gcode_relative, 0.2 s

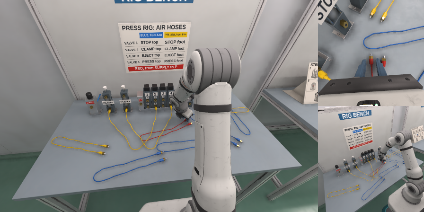R 587 -91 827, 23 -35 -91, -83 -56 0, 28. Base. Head -6 40. Camera 8 141 1431, 76 -8 -64, -10 -99 0

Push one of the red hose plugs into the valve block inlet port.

G91 G1 X1.2 Y-0.7 Z-7.6
